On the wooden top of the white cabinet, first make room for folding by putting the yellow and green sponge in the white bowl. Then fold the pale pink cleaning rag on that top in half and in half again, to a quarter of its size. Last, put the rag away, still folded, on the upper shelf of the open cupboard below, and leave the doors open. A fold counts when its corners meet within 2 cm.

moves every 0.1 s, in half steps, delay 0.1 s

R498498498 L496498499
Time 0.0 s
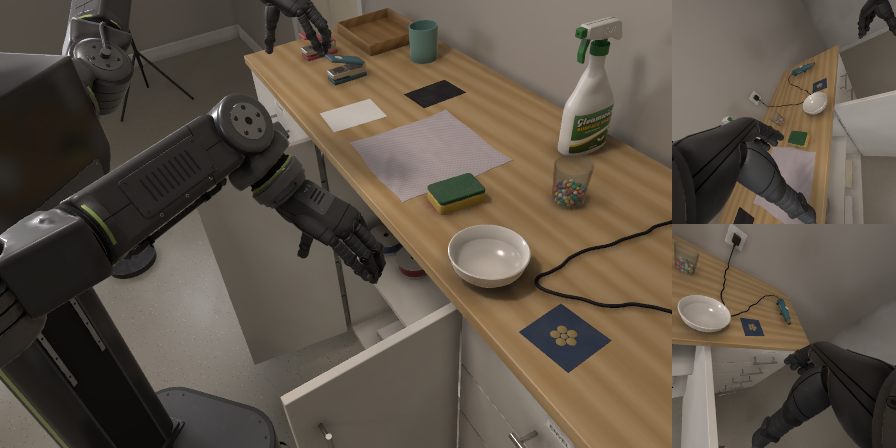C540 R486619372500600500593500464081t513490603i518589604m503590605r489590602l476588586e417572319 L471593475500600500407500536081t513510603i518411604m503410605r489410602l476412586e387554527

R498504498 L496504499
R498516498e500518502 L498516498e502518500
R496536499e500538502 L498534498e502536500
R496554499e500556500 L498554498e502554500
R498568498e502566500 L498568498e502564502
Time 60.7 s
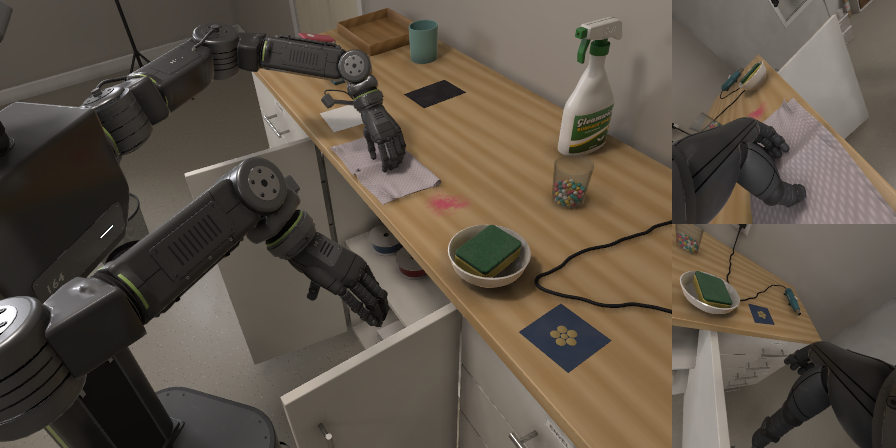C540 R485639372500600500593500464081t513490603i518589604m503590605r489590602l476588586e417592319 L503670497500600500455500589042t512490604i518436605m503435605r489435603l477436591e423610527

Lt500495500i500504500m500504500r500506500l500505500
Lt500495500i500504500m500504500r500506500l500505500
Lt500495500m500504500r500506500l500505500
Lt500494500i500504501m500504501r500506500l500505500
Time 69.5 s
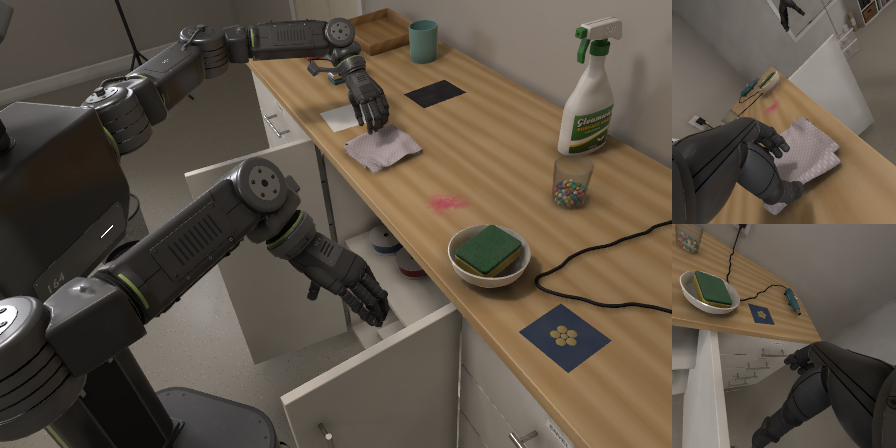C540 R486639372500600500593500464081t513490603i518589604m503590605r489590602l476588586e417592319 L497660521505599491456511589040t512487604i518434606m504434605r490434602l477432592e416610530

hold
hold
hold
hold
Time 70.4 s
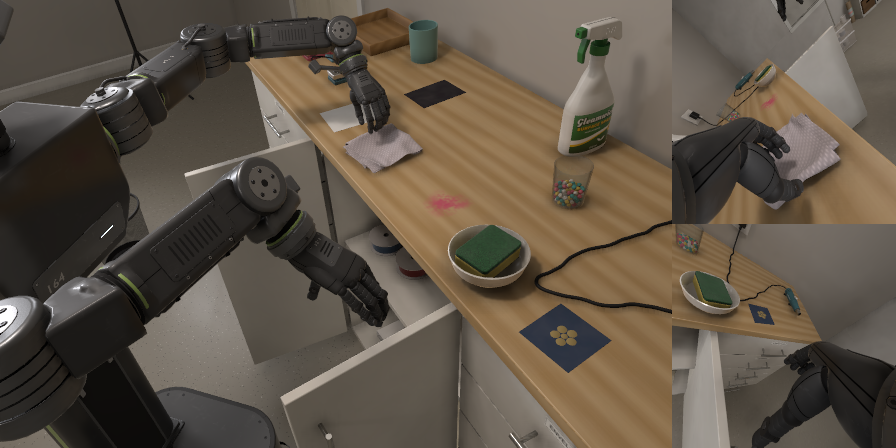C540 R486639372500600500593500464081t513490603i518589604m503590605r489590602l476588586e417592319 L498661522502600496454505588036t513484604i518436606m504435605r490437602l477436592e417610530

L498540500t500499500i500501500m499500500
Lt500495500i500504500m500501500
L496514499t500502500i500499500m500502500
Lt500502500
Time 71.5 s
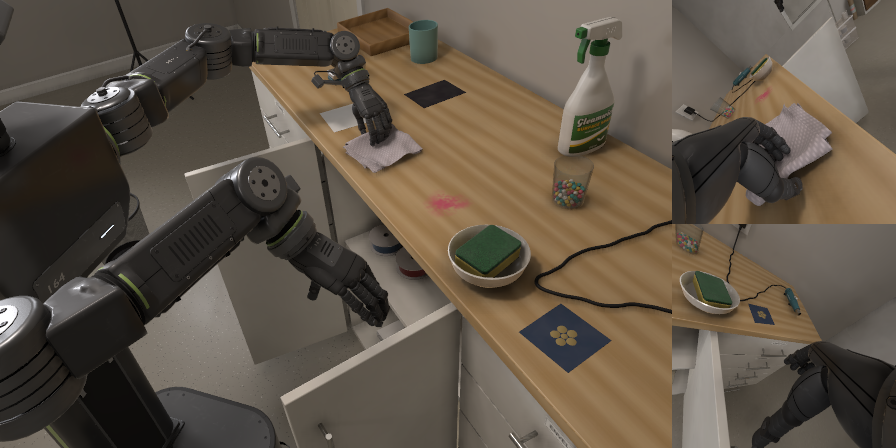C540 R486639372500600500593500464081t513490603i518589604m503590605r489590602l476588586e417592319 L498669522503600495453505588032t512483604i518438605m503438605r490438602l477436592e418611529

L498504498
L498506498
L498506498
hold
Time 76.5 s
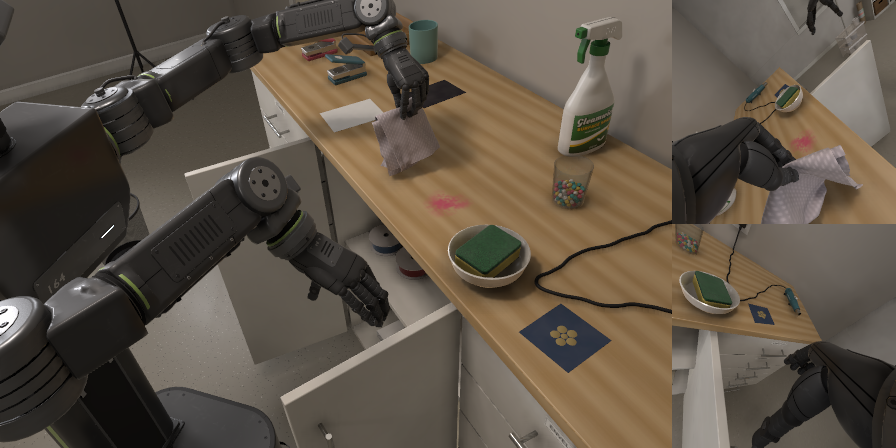C540 R486639372500600500593500464081t513490603i518589604m503590605r489590602l476588586e417592319 L517637487502600496453505588000t512472605i519460605m504458605r490462602l476460592e434605521

hold
hold
hold
L498498498
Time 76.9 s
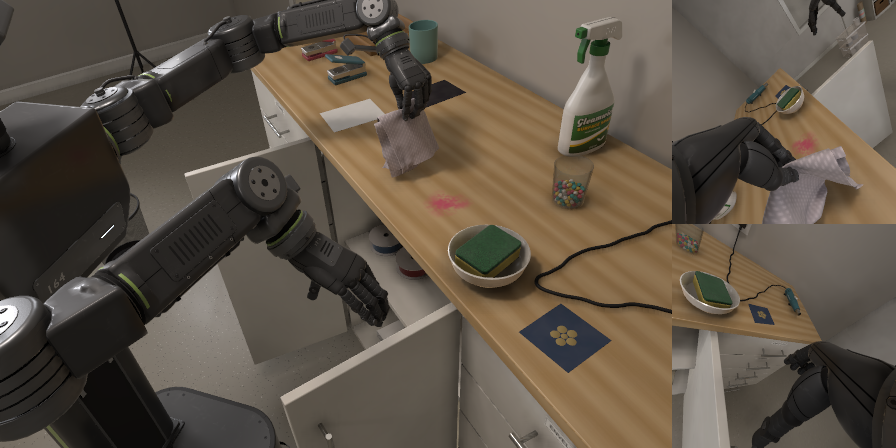C540 R486639372500600500593500464081t513490603i518589604m503590605r489590602l476588586e417592319 L518636485502600496453505588000t512472605i519460605m504458605r490462602l476460592e436605520

hold
L498498498
hold
hold
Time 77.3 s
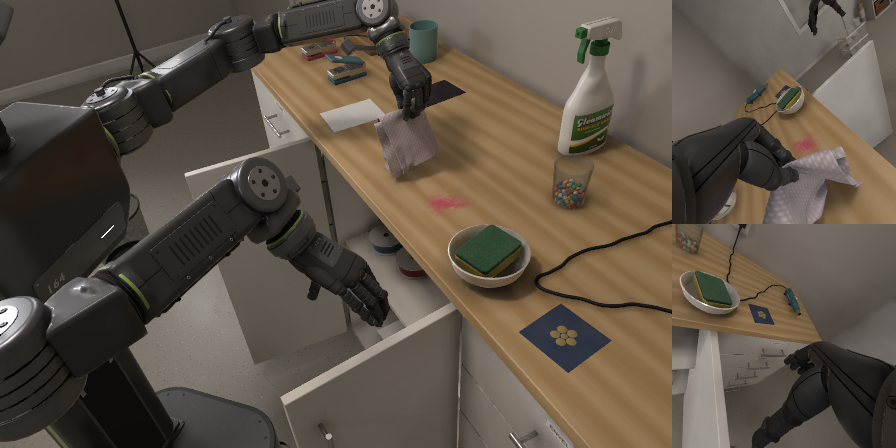C540 R486639372500600500593500464081t513490603i518589604m503590605r489590602l476588586e417592319 L518636485502600496453505588000t512472605i519460605m504458605r490462602l476460592e436605520

hold
hold
hold
hold
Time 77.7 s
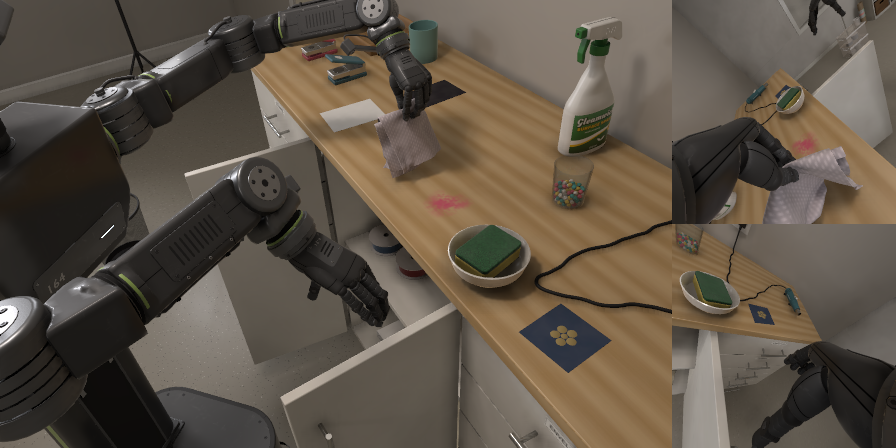C540 R486639372500600500593500464081t513490603i518589604m503590605r489590602l476588586e417592319 L518637485502600496453505588000t512472605i519460605m504458605r490462602l476460592e436605520

hold
hold
hold
R499502520501494496500e504492510
R502508544503488491500e511480527
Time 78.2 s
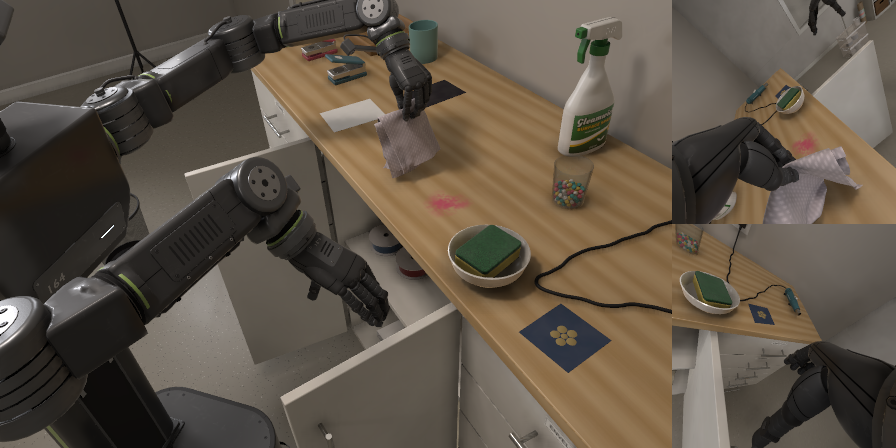C540 R486639372500600500593500464081t513490603i518589604m503590605r489590602l476588586e417592319 L518637485502600496453505588000t512472605i519460605m504458605r490462602l476460592e436605520

R506516578505480485500e518470546
R510520606506472479500e524480555
R512526626508468474500e531500562
R514528638509464472500
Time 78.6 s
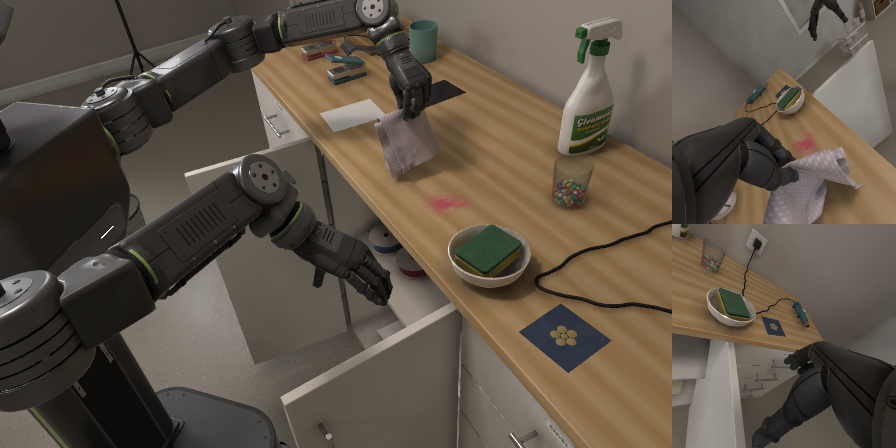C540 R487642383507600502596494474081t513490603i518589604m503590605r489590602l476588586e419589324 L518637485502600496453505588000t512472605i519460605m504458605r490462602l476460592e436605520

R513530644509462472500e538542566
R513530646511462472500e539556572
R514532648511460470500e535562571
R514532648511460470500e533586573
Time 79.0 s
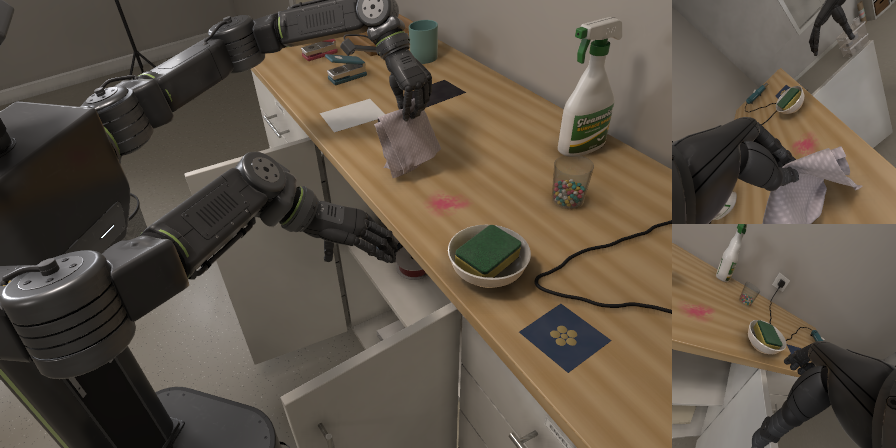C540 R490646405520598509598481492081t513490603i518589604m503590605r489590602l476588586e424593334 L518637485502600496453505588000t512472605i519460605m504458605r490462602l476460592e436605520

R514530648511460470500e529608574
R513530646511462470500e519632574
R514528638511464470500e512624579
R512526626509468472500e503600577
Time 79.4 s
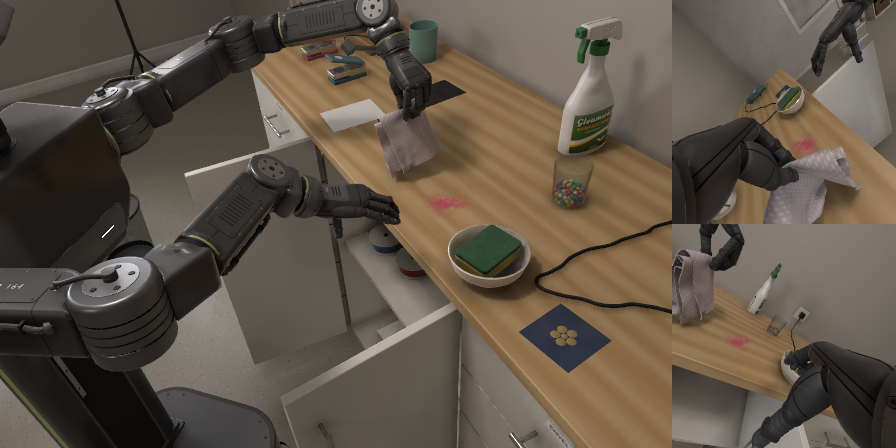C540 R493651427531593519594467511081t513490603i518589604m503590605r489590602l476588586e428606345 L518637485502600496453505588000t512472605i519460605m504458605r490462602l476460592e436605520

R510522602508474476500e499566565
R507516574507480483500
R504508544
hold
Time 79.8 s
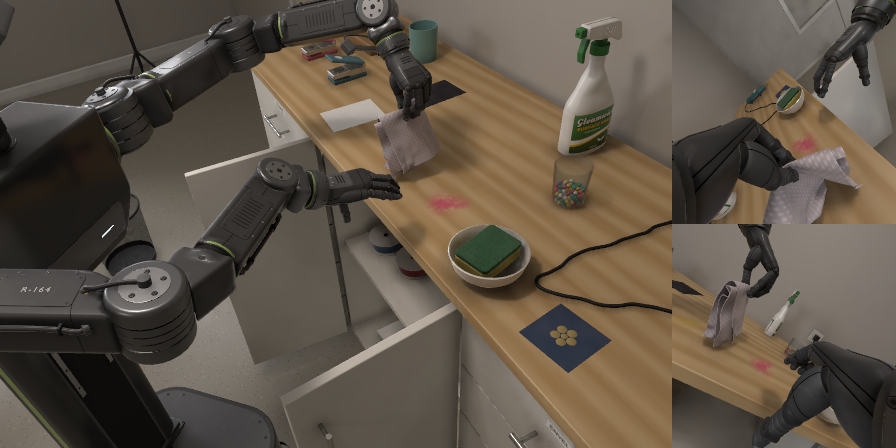C540 R496654443538589527587456522081t513490603i518589604m503590605r489590602l476588586e429618355 L518637485502600496453505588000t512472605i519460605m504458605r490462602l476460592e436605520

hold
hold
hold
hold
hold
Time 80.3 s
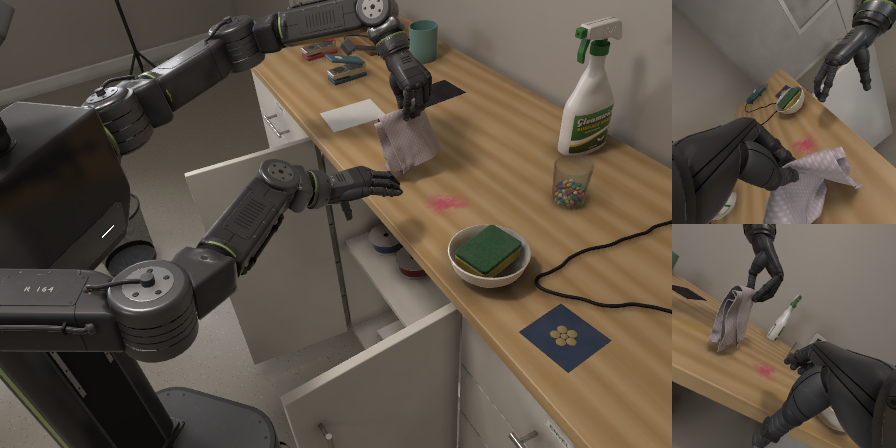C540 R496655445539588528586455523081t513490603i518589604m503590605r489590602l476588586e429620357 L518636485502600496453505588000t512472605i519460605m504458605r490462602l476460592e436605520

R496498499
R495498497
hold
hold
R496498499
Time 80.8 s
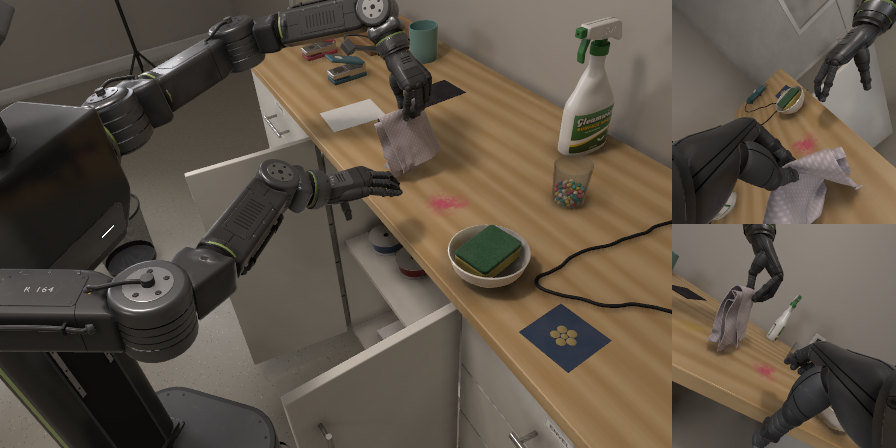C540 R496655445539588528586455523081t513490603i518589604m503590605r489590602l476588586e429620357 L518637485502600496453505588000t512472605i519460605m504458605r490462602l476460592e436605520

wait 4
L510506508498500498500
L521516517495500497500
L521530527493498497500
L510542535493498495500
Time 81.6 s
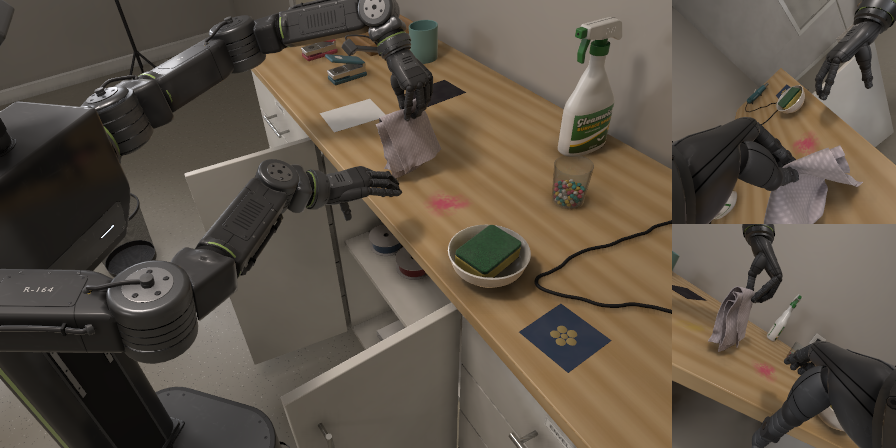C540 R496654445539588528586455523081t513490603i518589604m503590605r489590602l476588586e429620357 L519637486503600495453506588000t512472605i519460605m504458605r490462602l476460592e436605519

L491548542493498495500
L474548549491498493500
L463546557491498493500
L456544562491498493500
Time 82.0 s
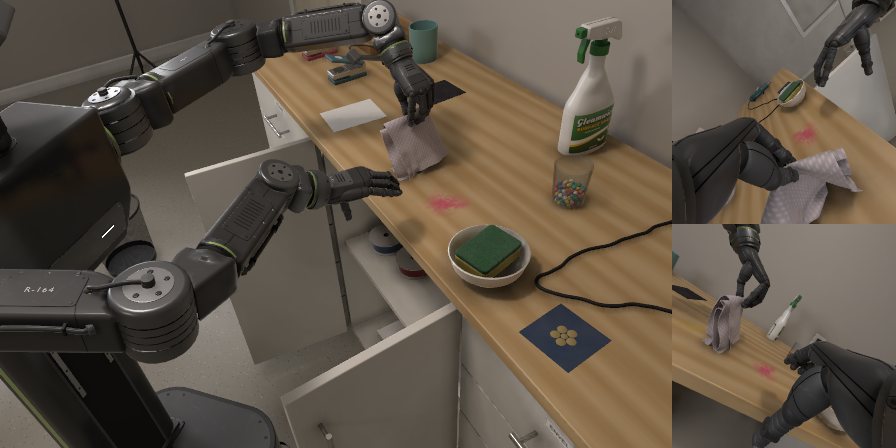C540 R496655445539588528586455523081t513490603i518589604m503590605r489590602l476588586e429620357 L520644492505599491452511587000t512472605i519460605m504458605r490462602l476460592e435607520

L452544565491498493500
L451544565491498493500
L451546565491498493500
L452546565489498496500
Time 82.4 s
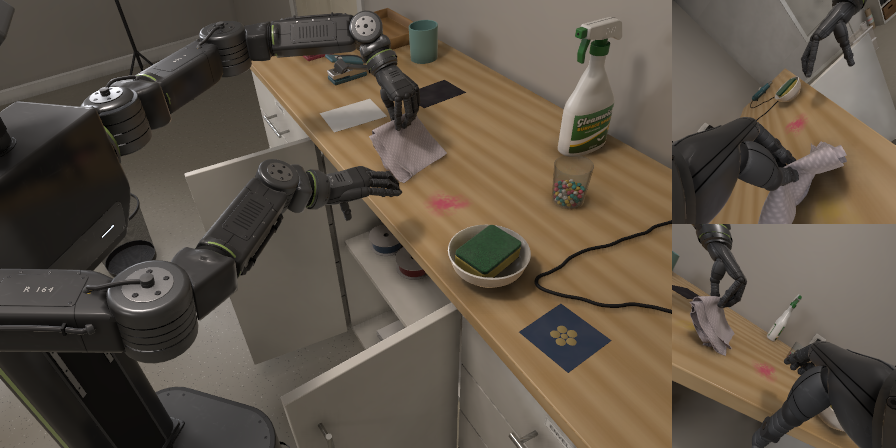C540 R496655445539588528586455523081t513490603i518589604m503590605r489590602l476588586e429620357 L513652503509598485452518586000t512472605i519460605m504458605r490462602l476460592e425609526

L452546565489498496500
L454546565489498496500
R498498498 L456544560491498493500
L459540556493500493500
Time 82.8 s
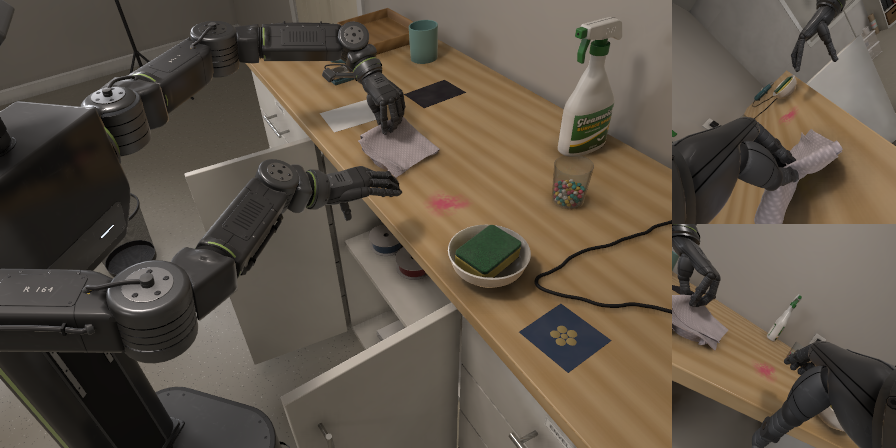C540 R496655445539588528586455523081t513490603i518589604m503590605r489590602l476588586e429620356 L506659512511597479451524584000t512472605i519460605m504458605r490462602l476460592e420609528

L462534551493500495500
L464532549493500495500
L467528542493498497500
L472522535495498497500
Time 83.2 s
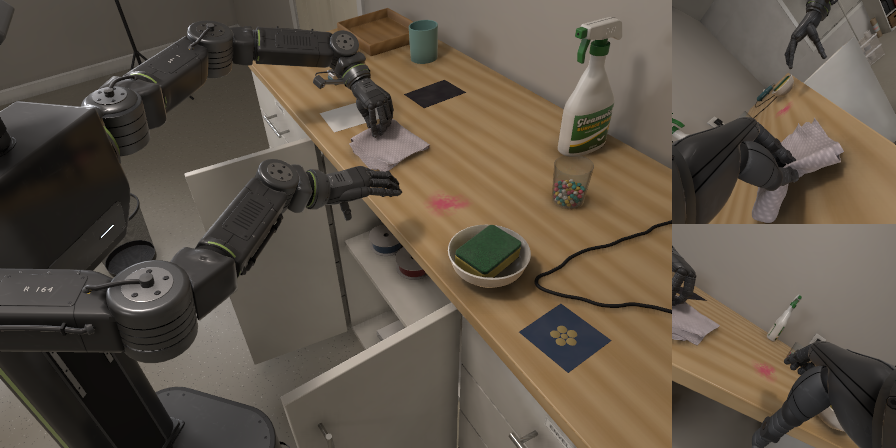C540 R496654445539588528586455523081t513490603i518589604m503590605r489590602l476588586e429620356 L502665519514596476452528583000t512472605i519460605m504458605r490462602l476460592e419610529

L480514524
hold
hold
hold
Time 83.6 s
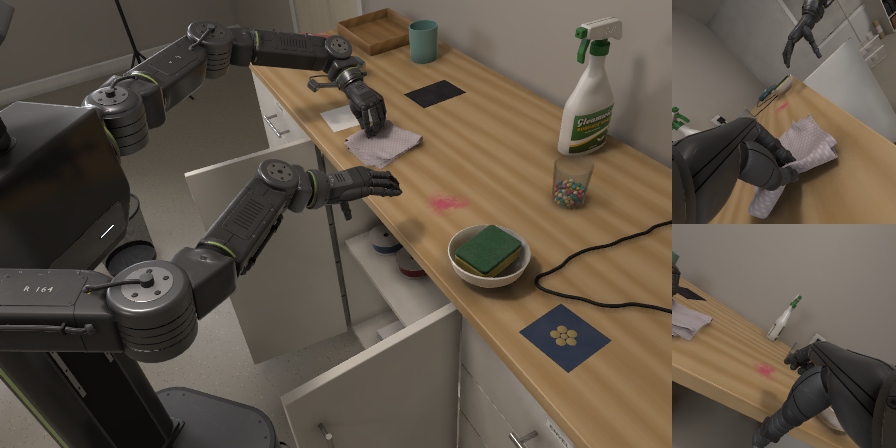C540 R496654445539588528586455523081t513490603i518589604m503590605r489590602l476588586e429620356 L499668524516595474452530582000t512472605i519460605m504458605r490462602l476460592e418610529

hold
L500482488505502503500
L504466477512502508500
L510446464518502511500
